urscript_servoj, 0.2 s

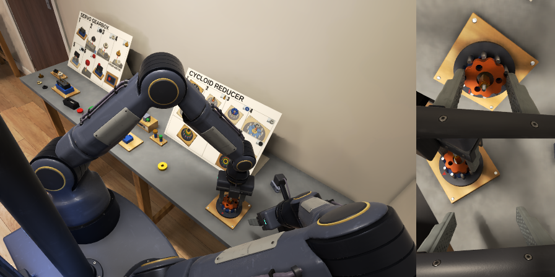R joints 28 29 18 115 1 29 -85, 432 -194 103, 16 45 -88, 94 -35 0, 79. L joints -44 61 -14 90 -6 41 76, 433 -71 47, 0 0 -100, 59 -81 0, 53. Torso joints 531. Base. Camera -13 -326 809, 54 47 -70, 71 -70 8
servoj([0.4851, 0.5037, 0.3089, 2.0157, 0.0096, 0.5080, -1.4752]) # right
rq_move(73) # right
servoj([-0.7659, 1.0706, -0.2484, 1.5699, -0.0962, 0.7241, 1.3330]) # left
rq_move(131) # left
set_torso([0.531])
set_base([0.000, 0.000, 0.0000])

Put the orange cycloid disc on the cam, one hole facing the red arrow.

servoj([-0.7660, 1.0711, -0.2482, 1.5655, -0.0957, 0.7328, 1.3327]) # left
rq_move(99) # left
set_base([0.000, 0.000, -0.0005])
